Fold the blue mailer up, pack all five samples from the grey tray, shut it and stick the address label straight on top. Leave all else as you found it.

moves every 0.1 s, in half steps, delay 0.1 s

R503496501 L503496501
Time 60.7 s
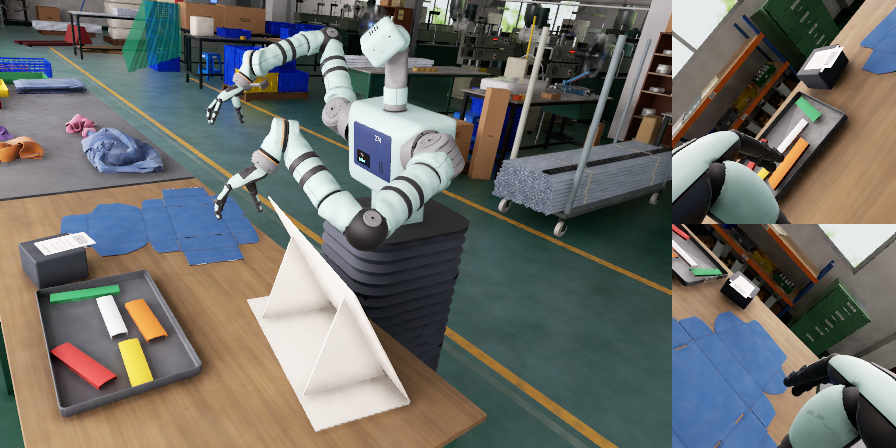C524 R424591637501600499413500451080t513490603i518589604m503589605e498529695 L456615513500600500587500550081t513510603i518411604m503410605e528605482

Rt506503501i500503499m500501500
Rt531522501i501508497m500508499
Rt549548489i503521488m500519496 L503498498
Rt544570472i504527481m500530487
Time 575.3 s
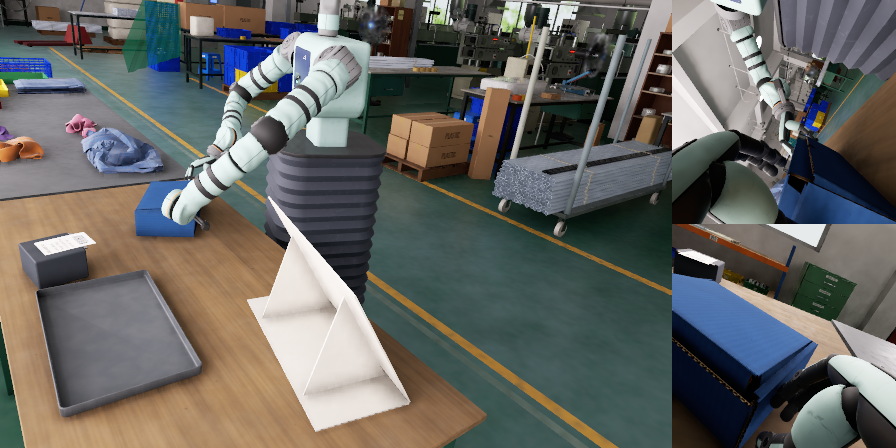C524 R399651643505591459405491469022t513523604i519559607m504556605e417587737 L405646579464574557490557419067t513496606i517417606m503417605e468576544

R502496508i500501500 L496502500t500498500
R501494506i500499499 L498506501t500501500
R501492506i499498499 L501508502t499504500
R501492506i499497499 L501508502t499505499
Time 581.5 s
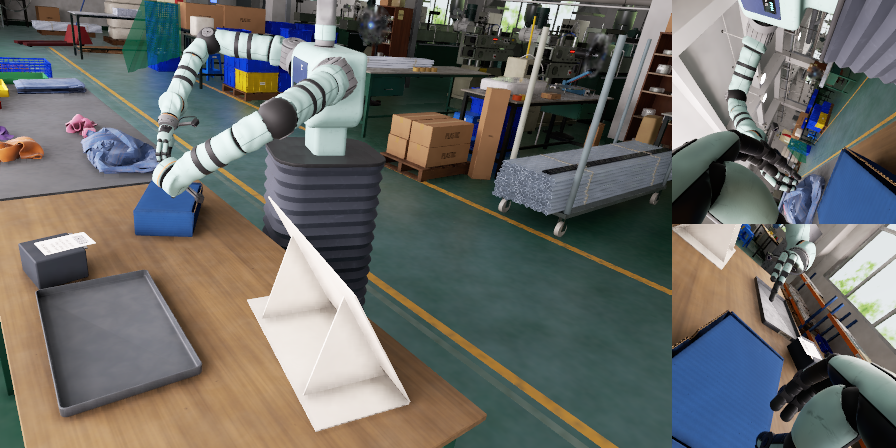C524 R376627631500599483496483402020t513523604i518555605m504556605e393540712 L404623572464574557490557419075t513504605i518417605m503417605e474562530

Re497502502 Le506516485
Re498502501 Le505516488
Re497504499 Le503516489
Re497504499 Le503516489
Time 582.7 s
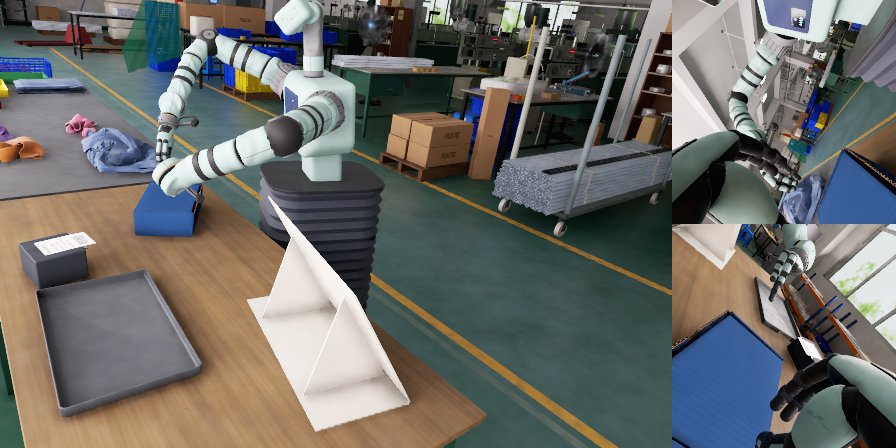C524 R376627630500599483496483402020t513523604i518555605m504556605e392541714 L404623572464574557490557419075t513504605i518417605m503417605e479570523

R504498503
hold
hold
hold
L501498502501500502500
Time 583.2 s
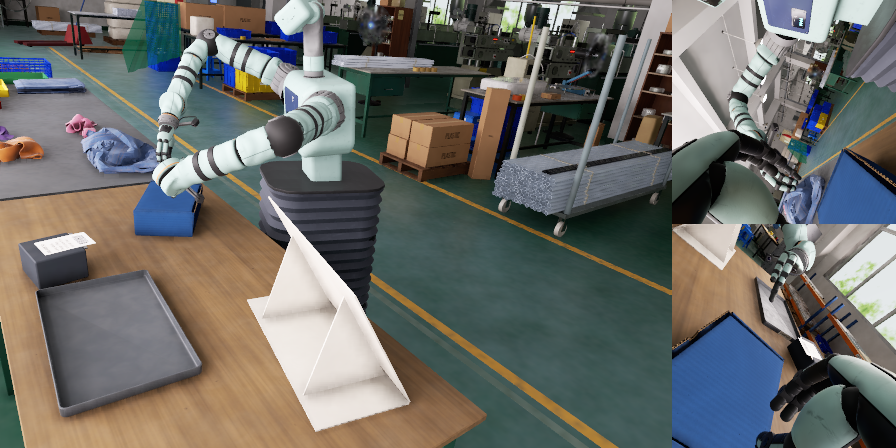C524 R376627630500599483496483402020t513523604i518555605m504556605e393541714 L404623572464574557489558419075t513504605i518417605m503417605e479570523

L495500503498498505500
L482502505495494512500
L467504507491490521500
L453508506486486528500e484508504
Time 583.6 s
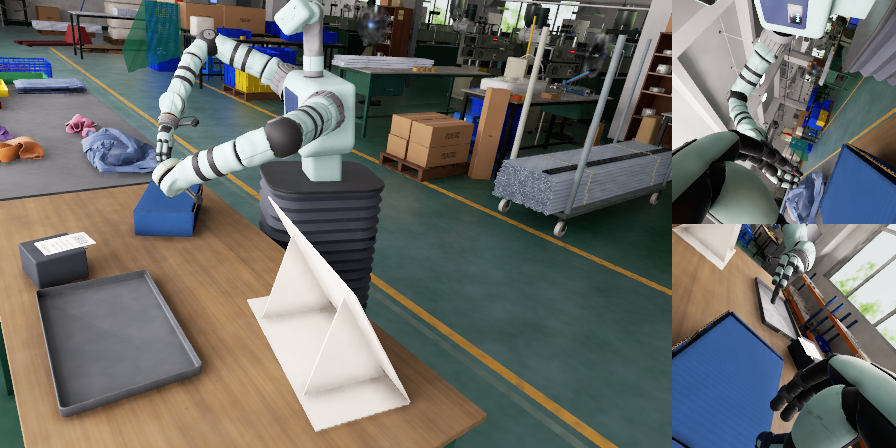C524 R376627630500599483496483402020t513523604i518555605m504556605e393541714 L402623572460573556488556418075t513504605i518417605m503417605e479571523

L440510504483480535500e482508505
L428510499478476542500e482514505
L421508494470472544500e483516507
L417508487464466546500e482518508
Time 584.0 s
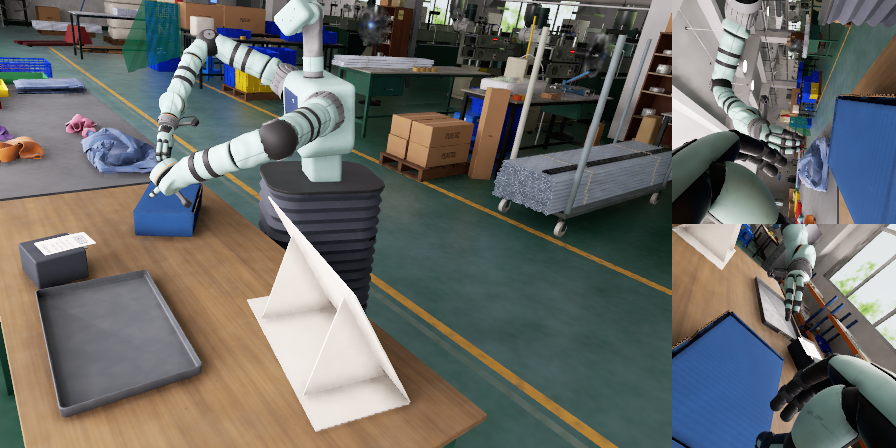C524 R376627630500599483496483402020t513523604i518555605m504556605e393541714 L388626572435565539487542410075t513504605i518417605m503417605e475573524

L417506478458462544500e480518509
L422510468451460539500e480524509
L432510460442458532500e481524511
L444512453438458524500
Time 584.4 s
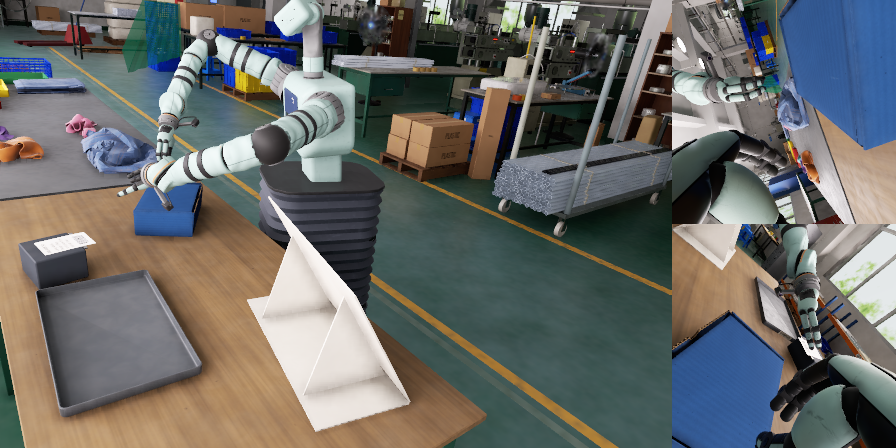C524 R376627631500599483496483402020t513523604i518555605m504556605e393541714 L368628565412547501504510401075t513504605i518417605m503417605e471577526

L459514447434458514500e478526514
L478518448431462504500e478528514
L496522452429466492500e479528516
L510520456429470480500e478526517
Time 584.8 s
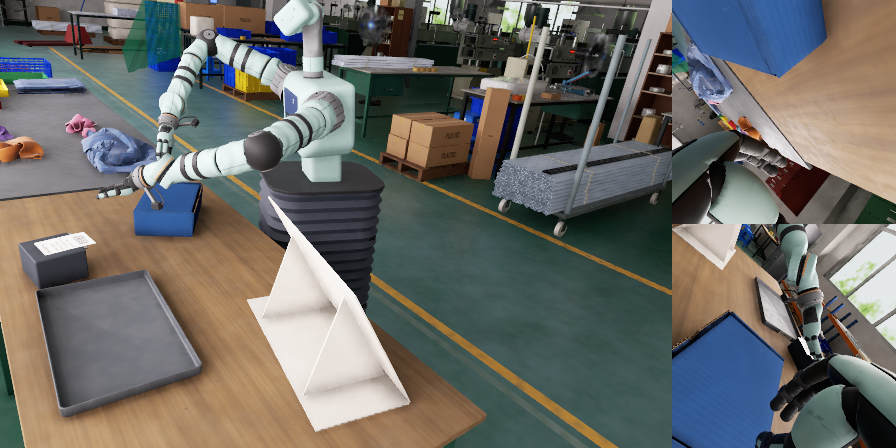C524 R376627631500599483496483402020t513523604i518555605m504556605e393541714 L358631552414526457533464413075t513504605i518417605m503417605e467582528

L521518460433476471500e478524517
L531516469437482466500e480524518
L536512478442488462500e480522518
L535508485448494460500e480520518
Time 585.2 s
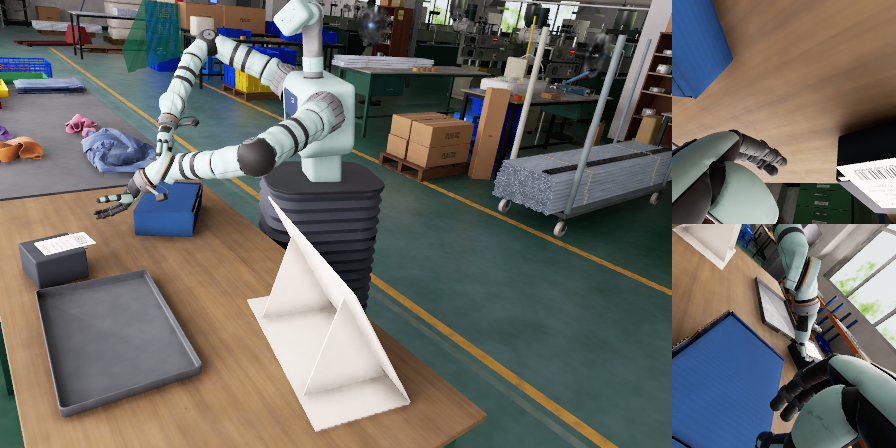C524 R376627631500599483496483402020t513523604i518555605m504556605e393541714 L363635542427513433534421448075t513504605i518417605m503417605e463587531

L534506490453496462500e482520517
L530500492462498464500e484516516
L525498495468500468500e487514514
L521496500476502474500e490512510
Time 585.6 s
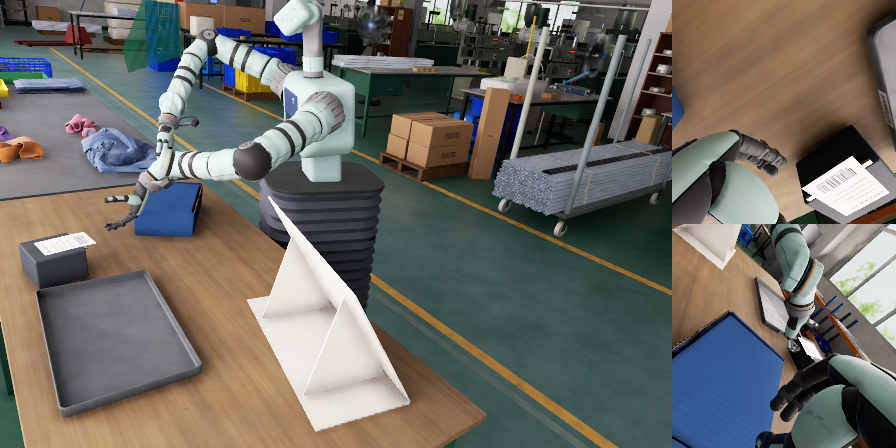C524 R376627631500599483496483402020t513523604i518555605m504556605e393541714 L370637539431509428508402480075t513504605i518417605m503417605e460591534

L516496500484502484500e492508507
L509496500491500491500e494504506
hold
hold
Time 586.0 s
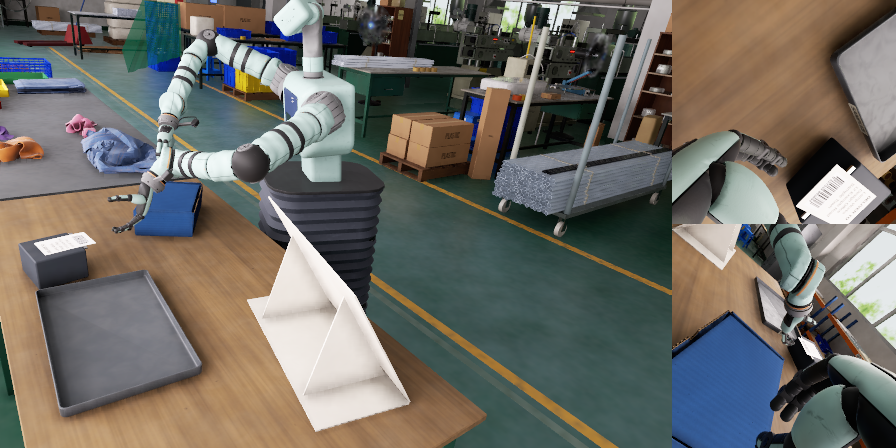C524 R376627631500599483496483402020t513523604i518555605m504556605e393541714 L372636539431509428494400493075t513504605i518417605m503417605e459592535

L501498502m500501500
L499504498t500494500i500505500m500506500
L496508493498500501500t500489500i500511500m500512500
L493514492497500502500t500489500i500511500m500512500
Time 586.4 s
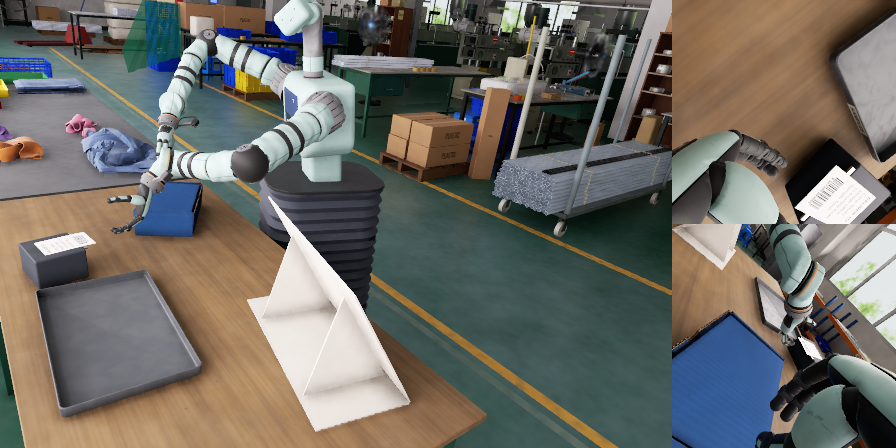C524 R376627631500599483496483402020t513523604i518555605m504556605e393541714 L372637539431508428494400494069t513502605i518420606m503420605e459592536

L491518491497500502500t500490500i500510500m500512500
L491518491497502502500t500489500i500511500m500512500
L492518491497502502500t500489500i500511500m500512500
L493518488497500504500t500490500i500507500m500505500
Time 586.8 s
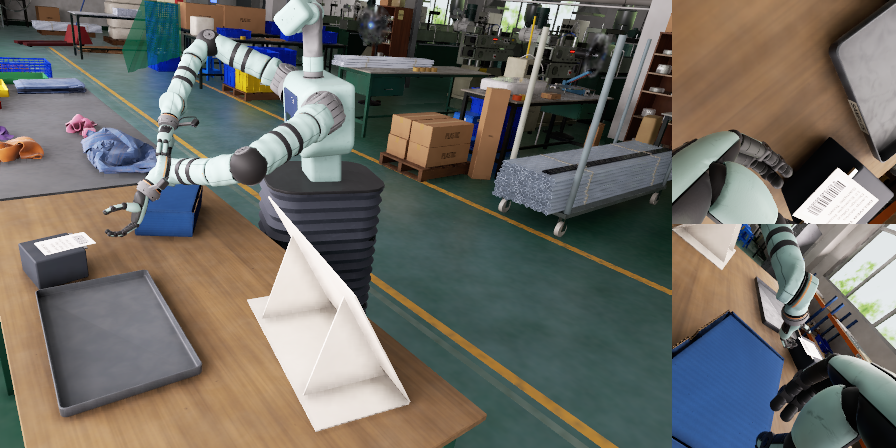C524 R376627631500599483496483402020t513523604i518555605m504556605e393541714 L369642536431506428496400496042t513489605i518434606m503435605e458595537

L492516486497500504500t500497500i500506500m500504500
L489514485497500502500t500497500
L487512485497500502500t500497499i500504499
L485510485t501488497i500508498m500505499
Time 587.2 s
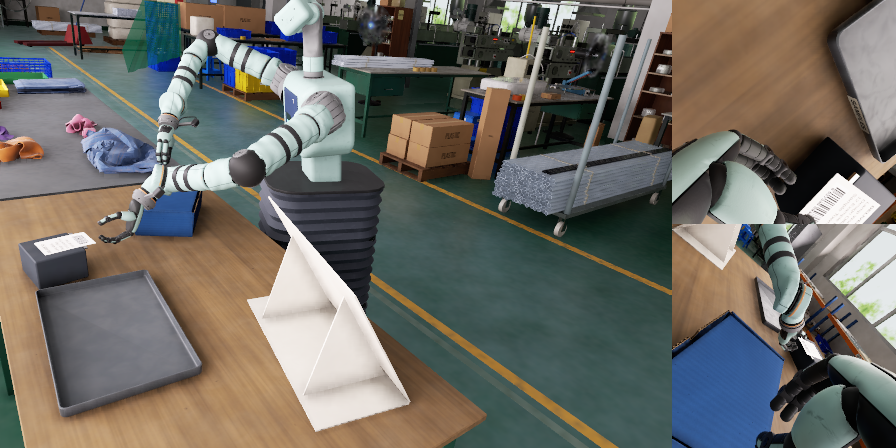C524 R376627631500599483496483402020t513523604i518555605m504556605e393541714 L367646533431502428498400499029t513482605i518441606m503441605e457597539

L484508484497502504500t500498500i500500499m500501500
L484504484i500498500
L487500485500500500500i500496501
L489498488m500499500
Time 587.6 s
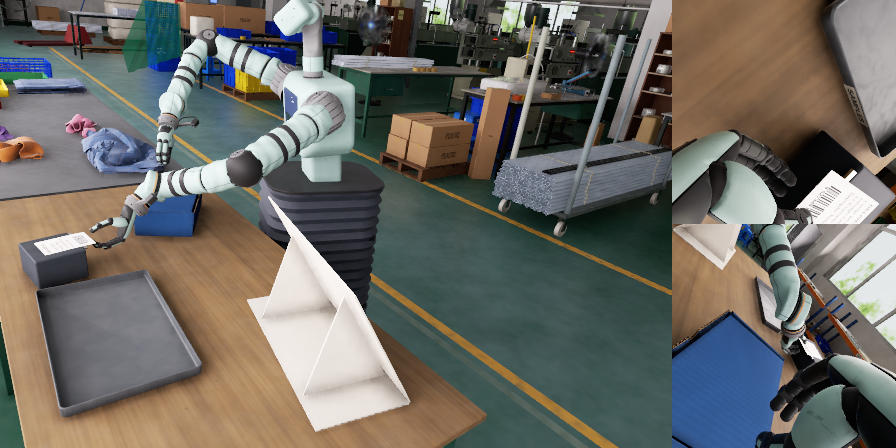C524 R376627631500599483496483402020t513523604i518555605m504556605e393541714 L363648529431500428499400500023t513478604i518443605m503442605e455598541

L491496491
Lt500501500
hold
hold
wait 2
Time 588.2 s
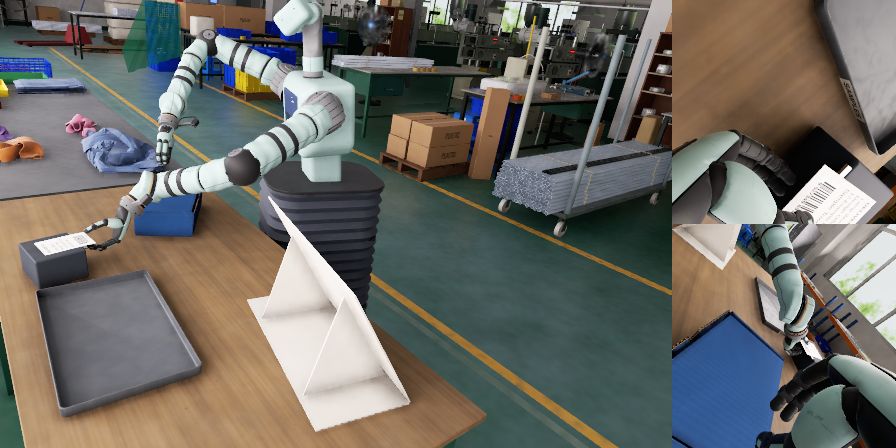C524 R376627631500599483496483402020t513523604i518555605m504556605e393541714 L361648527431501428499400500026t513480605i518441605m503442605e453597542

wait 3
L499496498
L497496495
L497494495
L497494495
hold
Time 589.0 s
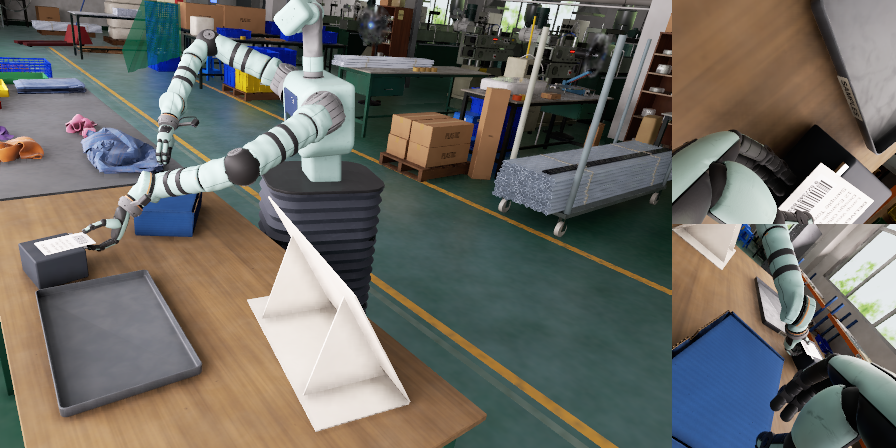C524 R376627631500599483496483402020t513523604i518555605m504556605e393541714 L360648526431501428499400500026t513480605i518441605m503442605e453597542

hold
hold
Lt500494500i500505500m500505500
hold
Li500505500m500505500
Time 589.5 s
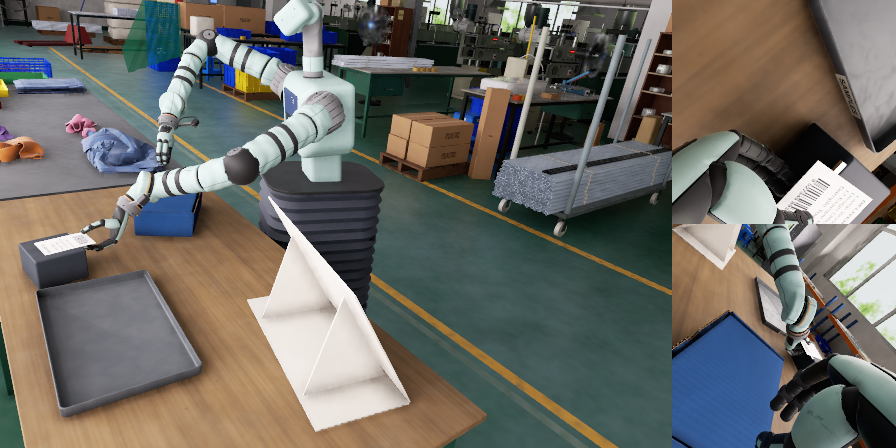C524 R376627631500599483496483402020t513523604i518555605m504556605e393541714 L360648526431501428499400500022t513478605i518444605m503444605e453597542

Lt500495500i500505500m500505500
L501496502t500495500i500505500m500505500
Lt500495500i500505500m500505500
Lt500495500i500505500m500505500
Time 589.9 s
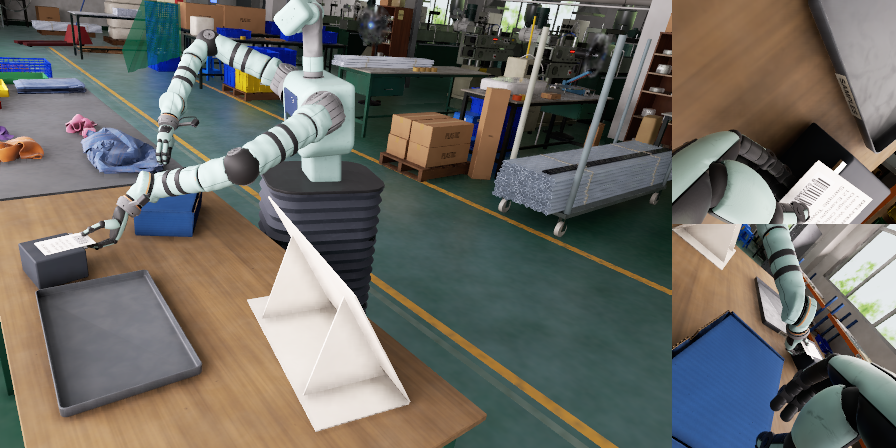C524 R376627631500599483496483402020t513523604i518555605m504556605e393541714 L360648526431501428499400500010t513472605i518450605m503450605e453597543

Lt500495500i500505500m500505500
Lt500495500i500506500m500505500
Lt500495500i500505500m500505500
Lt500494498i500504498m500502499
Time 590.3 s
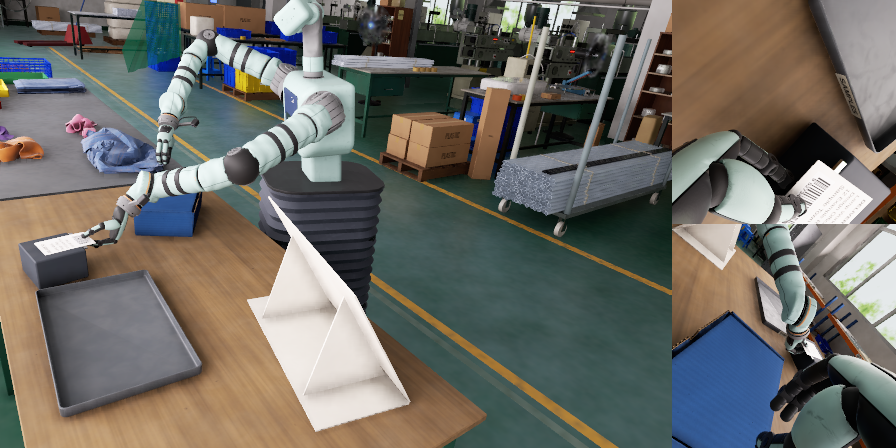C524 R376627631500599483496483402020t513523604i518555605m504556605e393541714 L360648526431501428499400500000t513467605i518455606m503455606e453597543

Lt501487495i499508496m500504498
Lt502480491i499512494m501506496
Li499512494
Lt502480491i499513494m501507496
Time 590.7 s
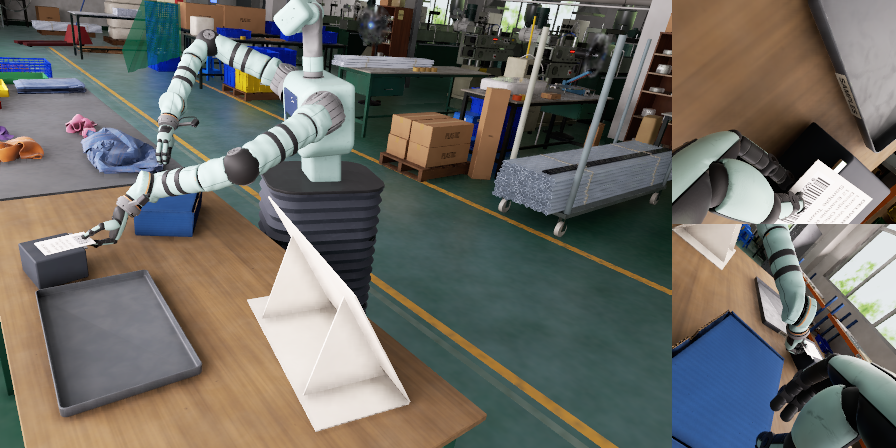C524 R376627631500599483496483402020t513523604i518555605m504556605e393541714 L359648526431501428499400500000t513465604i518457605m503456605e453597543

L504494503t502481491
L506492503
L507488505
L508486507
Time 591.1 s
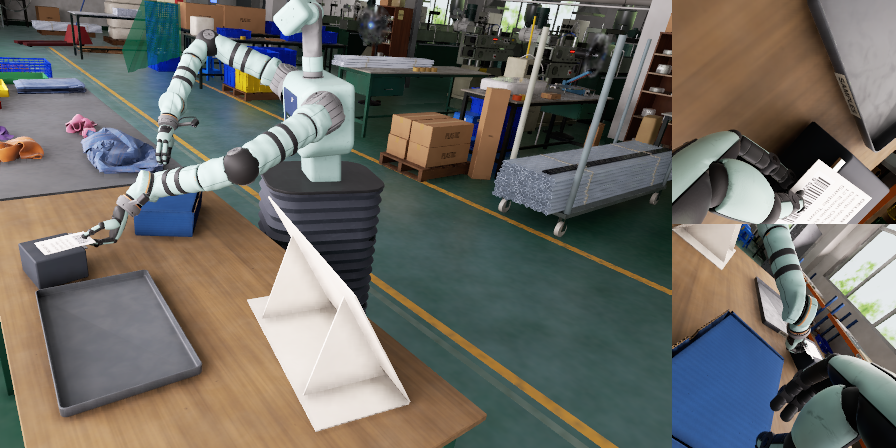C524 R376627631500599483496483402020t513523604i518555605m504556605e393541714 L360647526431501428499400500000t513464604i519457605m504456605e453597542

L508482507
L506482506
L506482506
L506482506
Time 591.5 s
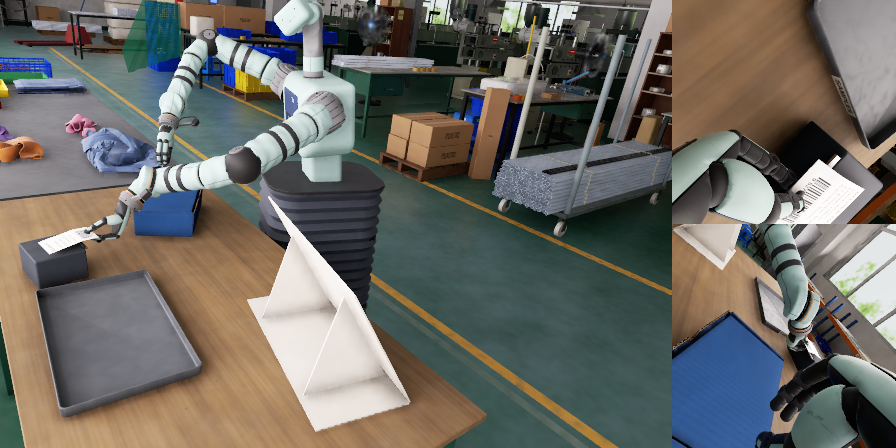C524 R376627631500599483496483402020t513523604i518555605m504556605e393541714 L361644527431501428499400500000t513464604i519457605m504456605e454596541

L506484506
L508484507
L508484507
L506484506
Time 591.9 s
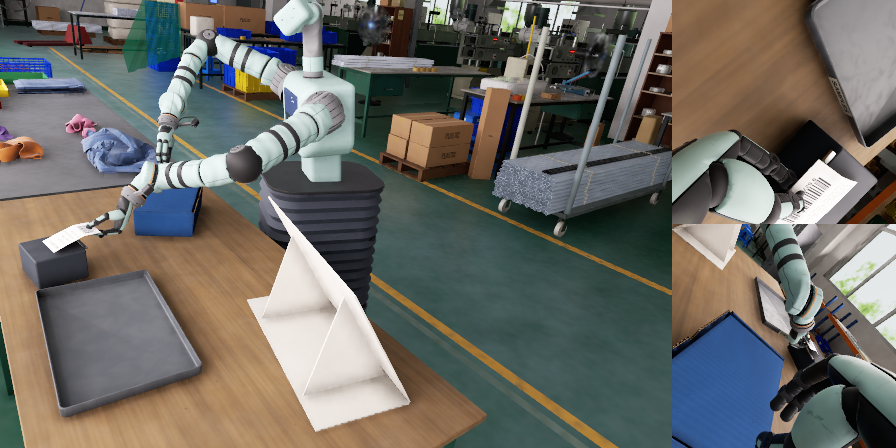C524 R376627631500599483496483402020t513523604i518555605m504556605e392541714 L362641528431501428499400500000t513464604i519457605m504456605e455594540

L506484506
L505488504t503480491
L504492503
L504494503
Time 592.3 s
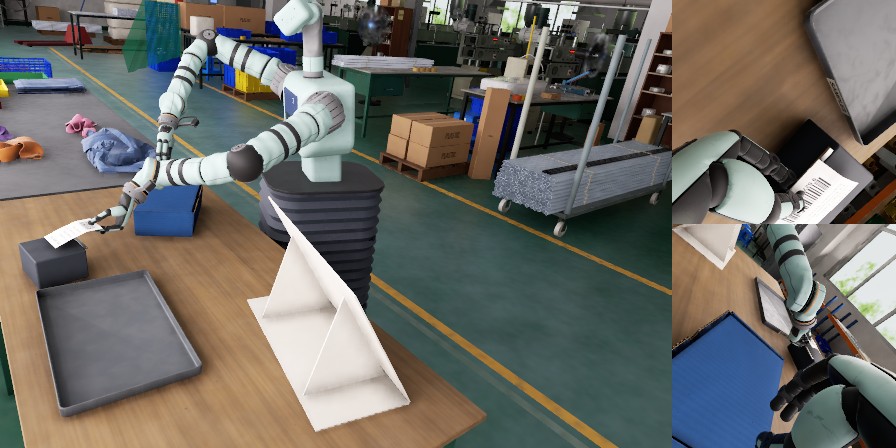C524 R376627631500599483496483402020t513523604i518555605m504556605e393541714 L363639529431501428499400500000t513464604i519457605m504456605e455593539

hold
L501496502
hold
L506490506
L511478512502502499500
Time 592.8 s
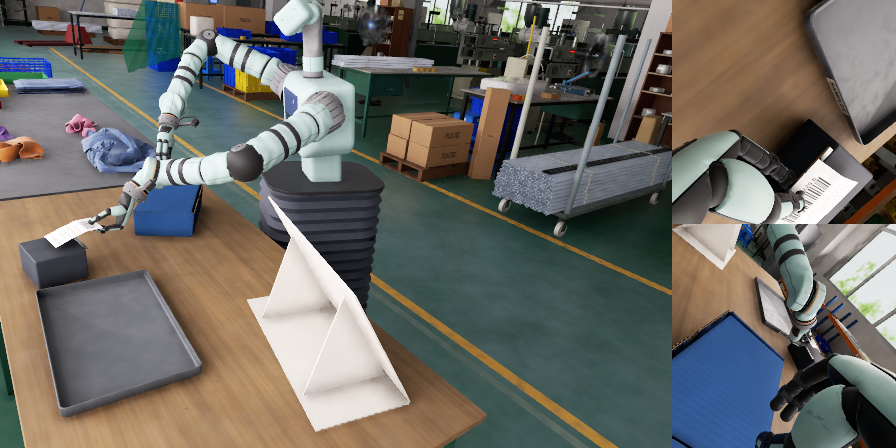C524 R376627631500599483496483402020t513523604i518555605m504556605e392541714 L363639529431501428499400500000t513464604i519457605m504456605e455593539

L518466520503506496500
L523456524503506496500
L523456533504508495500
L523460537504510495500
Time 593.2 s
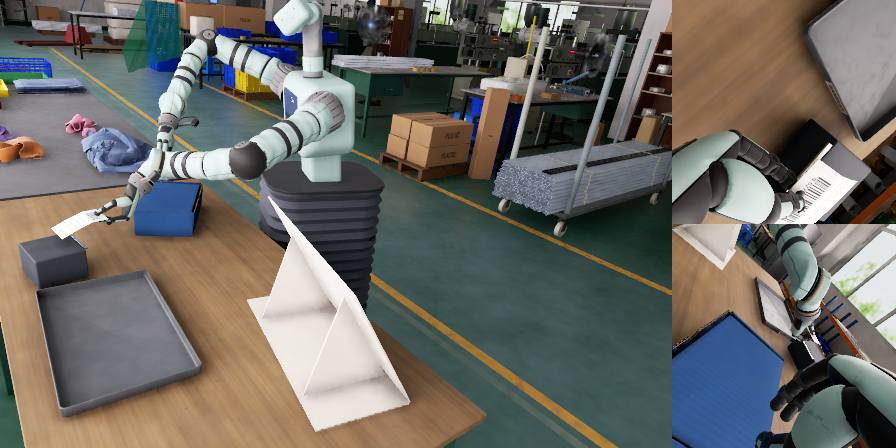C524 R376627631500599483496483402020t513523604i518555605m504556605e393541714 L366633533428503430497400498000t513464604i519457605m504456605e458590535

L523468542504510495500
L525478548504512495500
L527484552503512496500
L529486552503512496500
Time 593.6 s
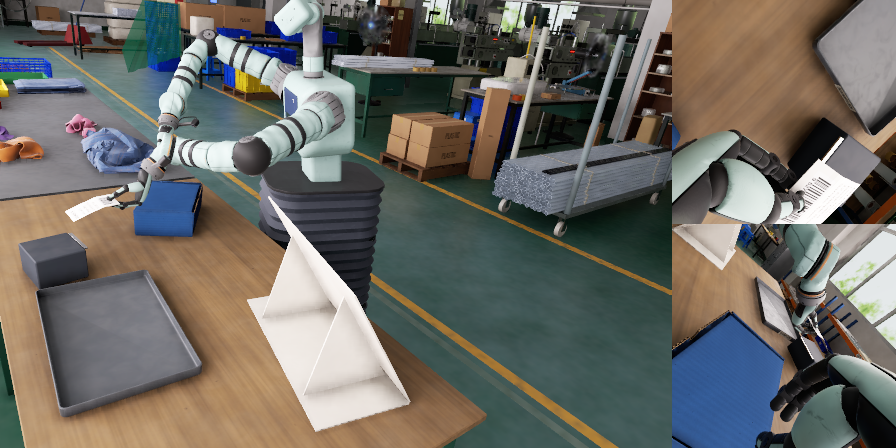C524 R376627631500599483496483402020t513523604i518555605m504556605e392542714 L371627542423508437493400495000t513464604i519457605m504456605e461587533

L529486552504514495500
L528488553504514495500
L526488554503514496500
L523486554503514496500
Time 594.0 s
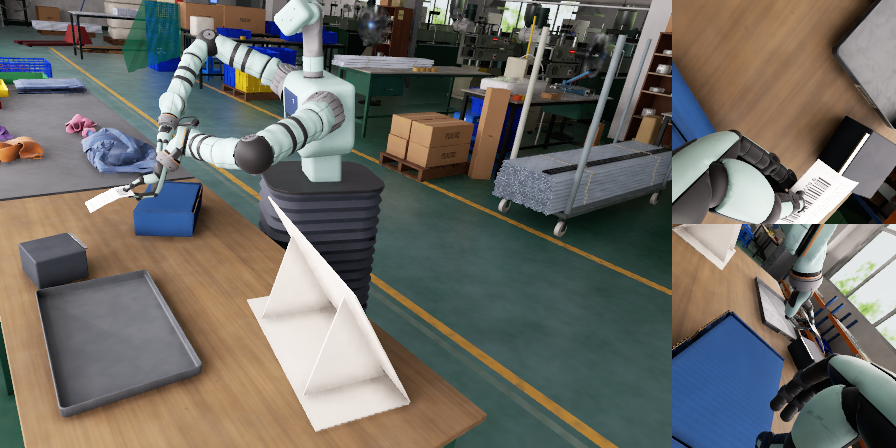C524 R376627631500599483496483402020t513523604i518555605m504556605e392541714 L377624554417512445489401494000t513464604i519457605m504456605e462585532

L523488554503512494500t504480491
L523490554503512494500
L525492553503514496500
L525496553503512496500
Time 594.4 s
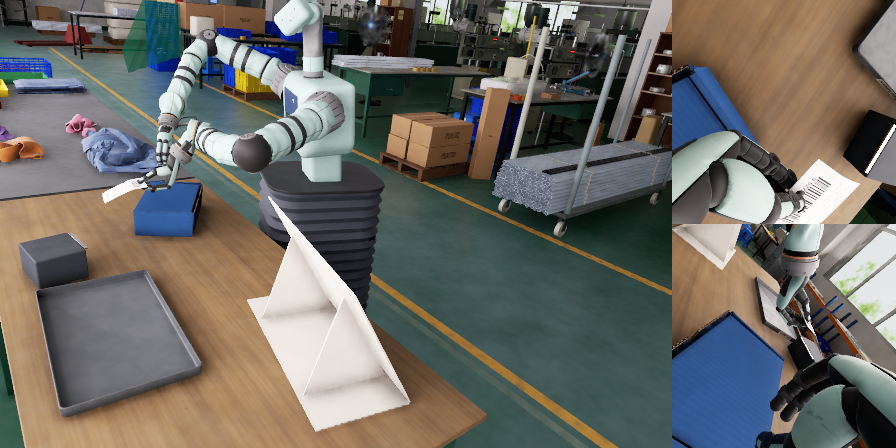C524 R376627631500599483496483402020t513523604i518555605m504556605e392541714 L382623566413517454485401493000t514464604i519457605m504456605e460585532

L524500551502512495500
L524502551502512495500
L525500553503512496500
L526498554503512496500
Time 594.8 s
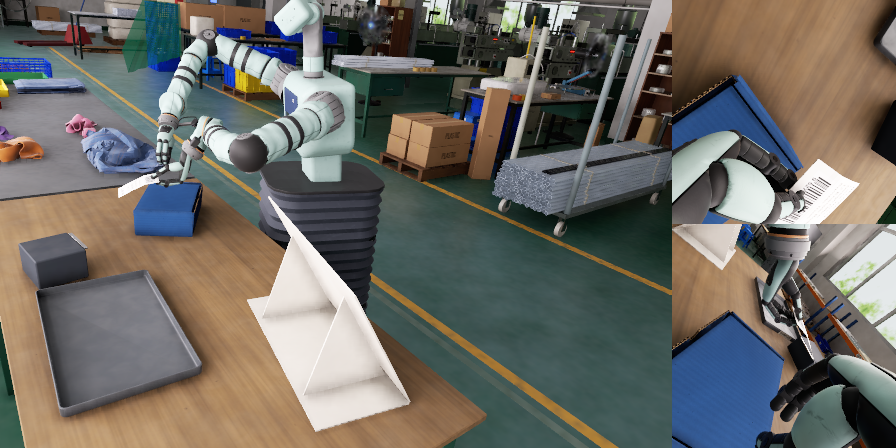C524 R376627631500599483496483402020t513523604i518555605m504556605e393541714 L387623578409520463481402493000t514464604i519457605m504456605e458586534

L524498555502512495500
L523500554502512495500
L525502553503514496500
L525500553503514496500
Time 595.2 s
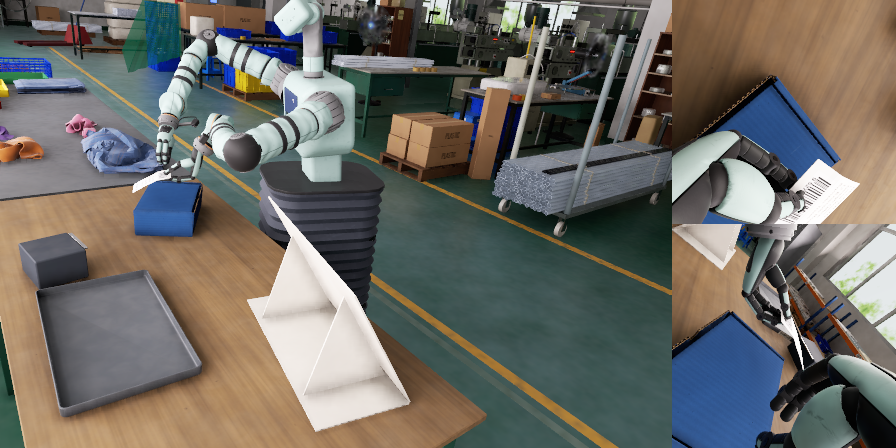C524 R376627631500599483496483402020t513523604i518555605m504556605e392541714 L392624590407524472477403494000t514464604i519457605m504456605e453587538

L524504551502512495500
L520512548501512493500
L516514541502512492500
L512510530502510492500
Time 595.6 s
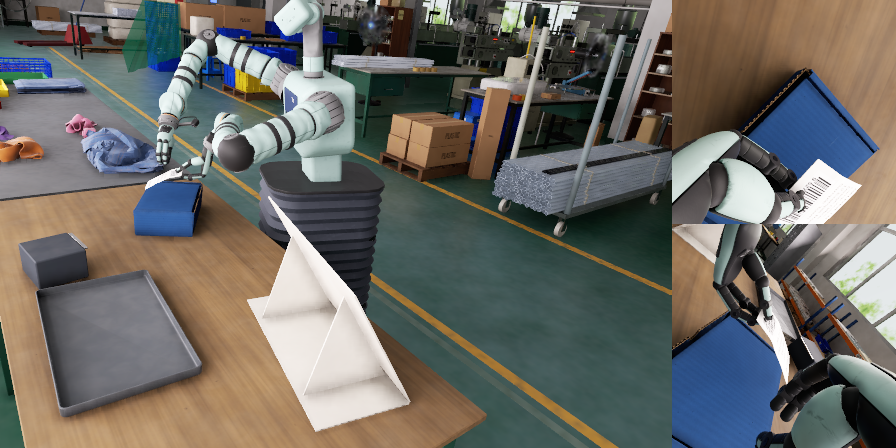C524 R376627631500599483496483402020t513523604i518555605m504556605e392541714 L396626602406528482472404495000t514464604i519457605m504456605e449589543

L508506518500506496500
L505502509
L504498503502502499500
hold
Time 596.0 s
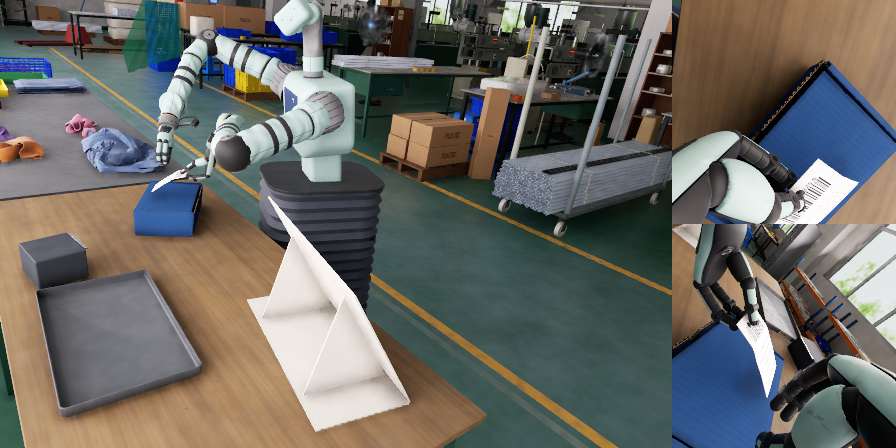C524 R376627631500599483496483402020t513523604i518555605m504556605e392541714 L398628607406531486469405496000t514464604i519457605m504456605e447590545

L502498499500500500500
hold
hold
hold
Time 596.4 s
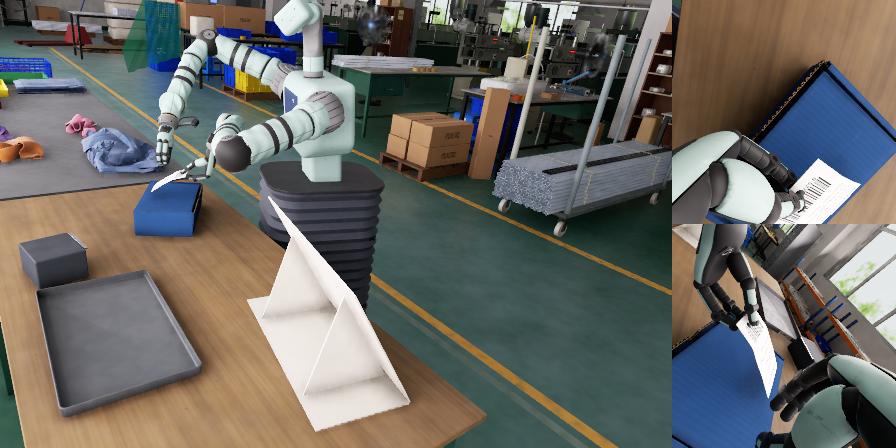C524 R376627631500599483496483402020t513523604i518555605m504556605e392542714 L398628606406532487468405496000t514464604i519457605m504456605e447590545

L502498499
hold
hold
R502498495t500496500i500504500m500504500 L501500502
R500502488502498499500t500494500i500507500m500506500 L500502504
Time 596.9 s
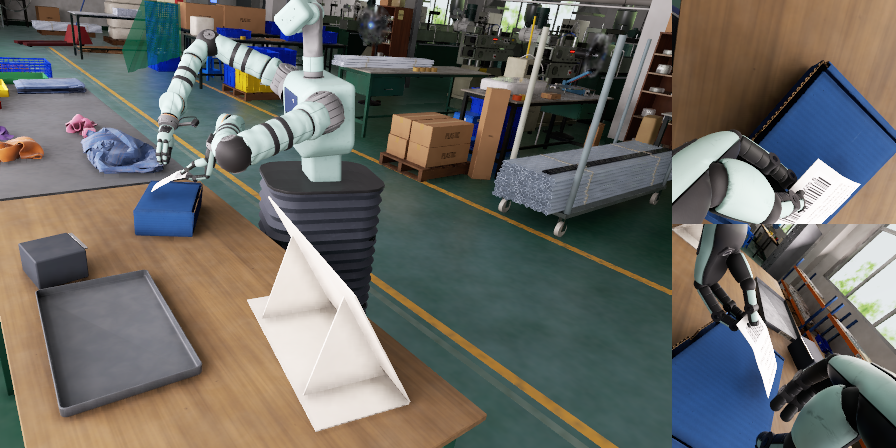C524 R376627630500599483496483402020t513523604i518555605m504556605e392542714 L398628606406532487468405496000t514464604i519457605m504456605e447590545

R502504483504496500500 L497504504
R504506479504496500500 L499506503
R502506476504496500500 L499506503
R502506476505496502500 L497504504
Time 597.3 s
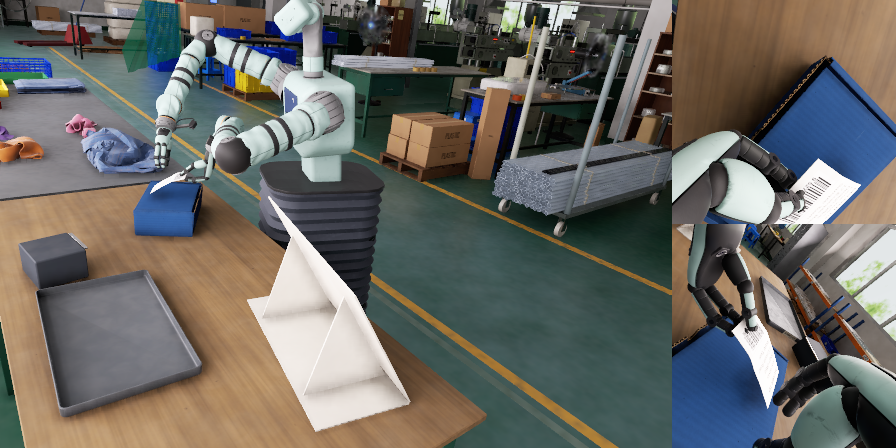C524 R376629626501599486499486401032t513517604i518562605m504562605e392542708 L397630607406532487468405496000t514464604i519457605m504456605e447591545

R501506477505496502500 L497504504
R501506477504496500500 L499506503
R502506476504496500500 L501508502
R502506476504496500500 L501508502
